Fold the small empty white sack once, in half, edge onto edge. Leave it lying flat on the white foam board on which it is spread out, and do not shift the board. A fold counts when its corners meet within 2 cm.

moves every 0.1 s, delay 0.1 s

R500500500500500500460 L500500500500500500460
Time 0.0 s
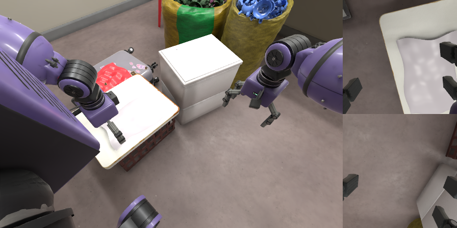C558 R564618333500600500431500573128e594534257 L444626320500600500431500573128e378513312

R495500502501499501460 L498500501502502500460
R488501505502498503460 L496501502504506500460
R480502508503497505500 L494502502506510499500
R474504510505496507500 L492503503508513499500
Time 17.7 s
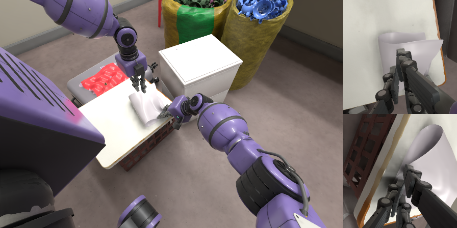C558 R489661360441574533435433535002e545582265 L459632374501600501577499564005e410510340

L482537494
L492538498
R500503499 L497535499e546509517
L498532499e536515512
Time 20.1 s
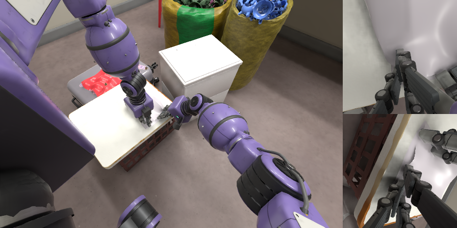C557 R489662360441574533435433535002e546581266 L466660349500600500577500564003e446516350

hold
L499497502
L498486502
L495473506
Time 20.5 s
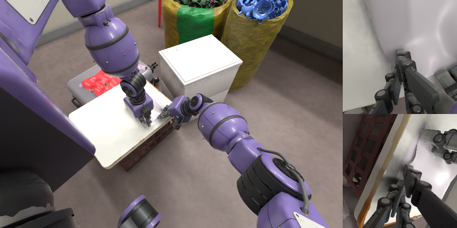C558 R489662360441574532435433535002e546581266 L466659349500600500577500564003e445515350

L491463512e455475491
Re498500501 L483469523500500500500e440487486
L475481532e441502484
L472494537e459508489
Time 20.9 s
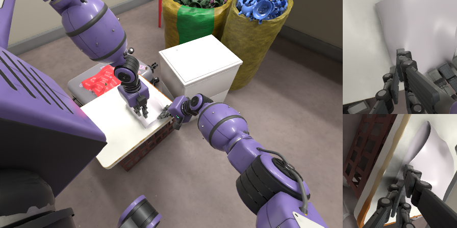C558 R489662360441574532435433535002e546581266 L461646355500600501577499564005e428507346

L470503536499500500500
L478514526
L488523514
L495530506
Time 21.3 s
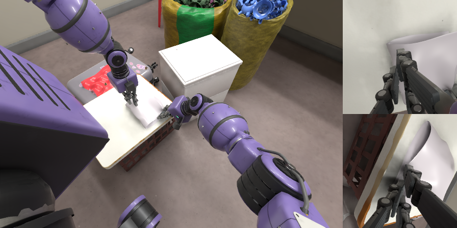C558 R489662360441574532435433535002e546581266 L450647369500600499577500564005e423509345

L497532501
L499525499
L499515499
L498510498
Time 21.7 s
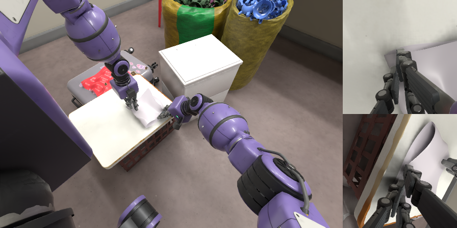C558 R489662360441574532435433535002e546581266 L449658370500600500577500563003e434516349

hold
hold
hold
R495493503 L497501498
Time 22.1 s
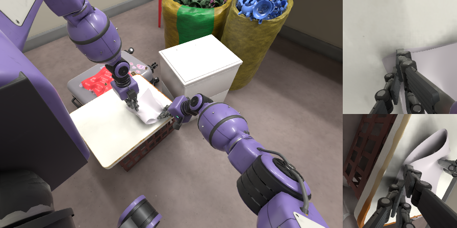C558 R489662360441574533435433535002e546581266 L449660370501600500577499564004e435518349

R491483505 L497496498
R496471503 L498483499500500501497e495482498
R505466498 L499470500500500501540
R511470496 L499469501500500500540
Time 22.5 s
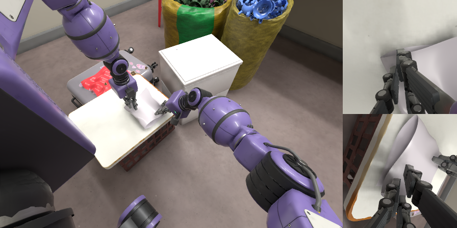C558 R487652360441574533435433535003e549578266 L448654370500600500577500564005e434514348

R512480496 L496476501500500500540e453492487
R512484497 L496479500499500500540e433510477
R512484496500500500540 L496479500500500500540
R516480488500500500540 L490475504500500500540
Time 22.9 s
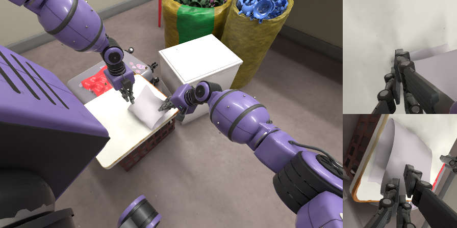C558 R492643359442574533435433535003e560573265 L447643370500600500577500563007e414510341

R521477476500499501540e539487483 L479468509500500500540
R521478470500499501540e541487479 L471468511500500500540
R516481470499500500540 L468473512500500501540
R512488474499500500540 L471481512500500501540
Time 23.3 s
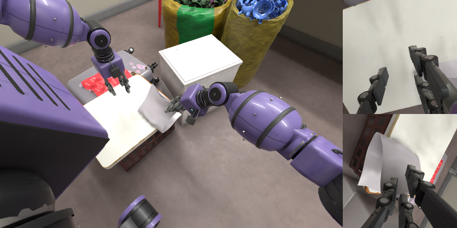C558 R501634349442574533435433535017e576569259 L438630374500600500577500563051e391518328

R510491480500499501540 L475486510500499500540
R507495485499499501540 L481490507500499500540
R504498491499499500540 L488494505500500501531
R502500496500500500540 L494498503
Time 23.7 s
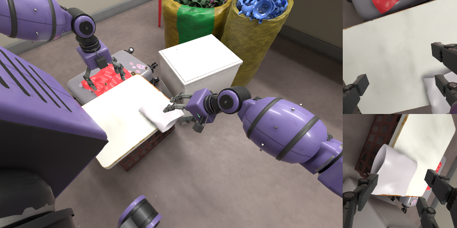C558 R505630341441574532435433536085e585566252 L428624378501600500577499564118e384519320

R501500499500500500534
hold
L500500500
hold
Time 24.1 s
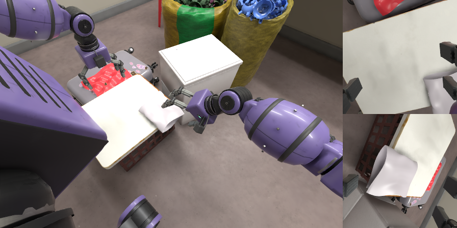C558 R505630340441574532435433535128e586566251 L427624378500600500577500564128e384519320

L501500500500500500460
L506501499500500500460
L515502497500500500460
L525505495
L532508493500500500460
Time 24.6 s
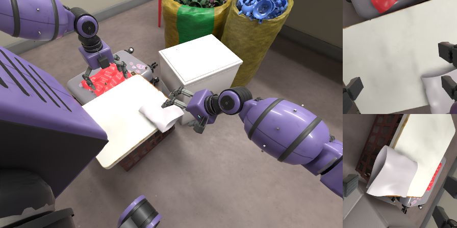C558 R505630340441574532435433535128e586566251 L432625377500600500577500564119e385519321

L537511492500500500460e524494522
L540514491500500499460e530490525
L544517491500500499460
L544520490500500500460
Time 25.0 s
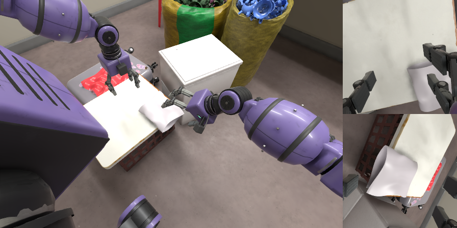C558 R505630340441574532434433535128e586566251 L448630374500600500577500564088e395516331

L542522491500500500460
L539522492500500499460
L535522493500500499465
L530522493
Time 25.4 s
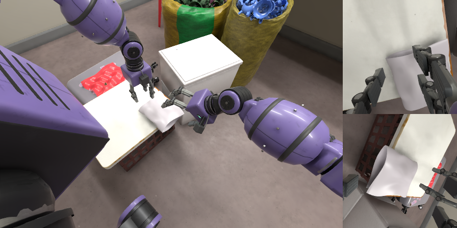C558 R505630340441574532435433535128e586566251 L466640370500600500577500564046e425507345

L522520495
L513516497
L506518498
L502523499
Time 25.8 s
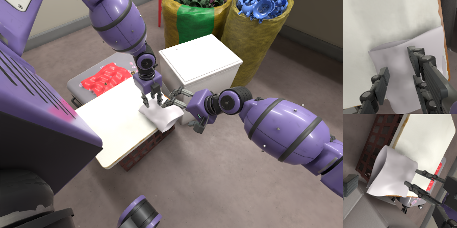C558 R505630340442574532435433535128e586566251 L475649368500600500577500564040e444510349

L500523500
L500517501
R500500500 L498509502
L496503504
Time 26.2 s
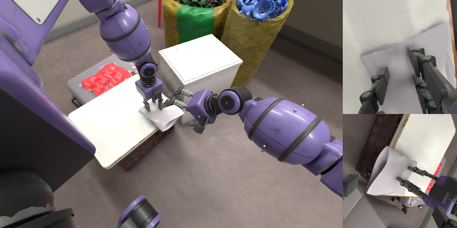C558 R505630340441574532434433535128e586566251 L475657368500600500577500564040e451516350

L492500507
L489500509
L485500510
L484500511
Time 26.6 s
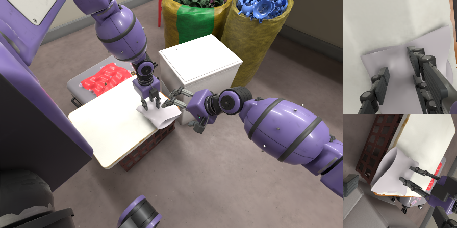C558 R505630340441574532435433535128e586566251 L471658371500600500577500564040e447518350

L485500511
L487500509
L491500505
L496500502
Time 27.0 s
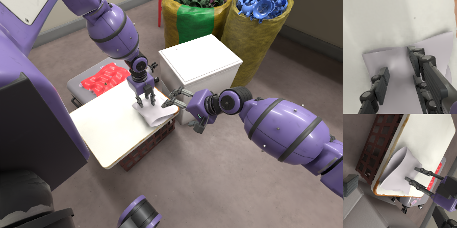C558 R505630340441574532435433535128e586566251 L465658375500600500577500564040e441519350

hold
hold
L496500501
L491500503
L485500504
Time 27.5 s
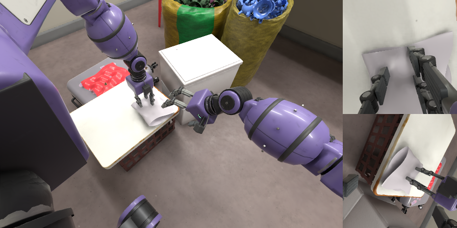C558 R505630340441574532435433535128e586566251 L464658376500600500577500564040e440519350

L482501504e494499499
L481501502e496497499
L483500501e495498499
L486500499e496497499
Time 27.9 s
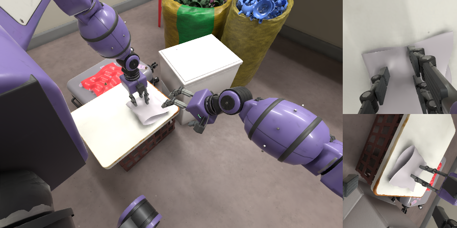C558 R505630340441574532435433535128e586566251 L457658377500600500577500564040e437519349

L490501498
L495503498
L498505499
L500505499
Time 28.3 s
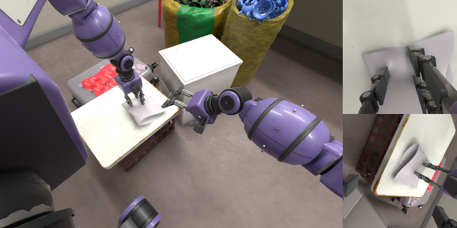C558 R505630340441574532435433535128e586566251 L452658377500600500577500564040e436519349

L499504498
L499503496
L499502493
L498502491
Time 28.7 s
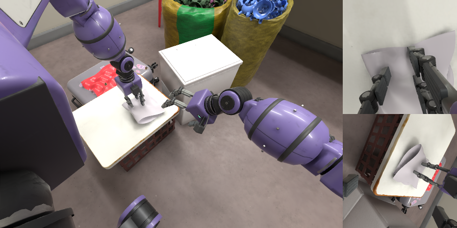C558 R505630340441574532435433535128e586566251 L452660376500600500577499564039e436519349

L497502491
L497502492
L498502493
L499502495
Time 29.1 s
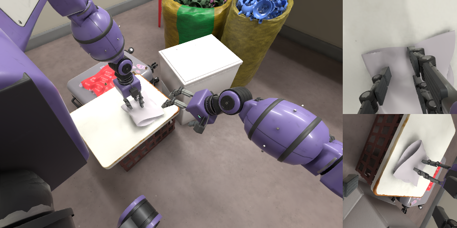C558 R505630340441574532435433535128e586566251 L451659373501600500577499564039e436518349

hold
hold
L500498499
L500493499
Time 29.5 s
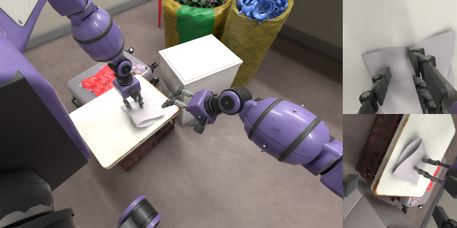C558 R505630340441574532435433535128e586566251 L451659372500600500577499564039e436518349

L500483500
L502475501500500500490
L511473502501500500490
L520476504501500499467e494484498
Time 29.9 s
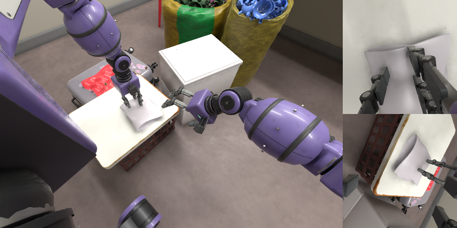C558 R505630340441574532435433535128e586566251 L451653372501600500577499564040e432512348

L531483507501500498500e508490501
L537491508501500498500e522495504
L540499510501500499500
L538504510502500498500
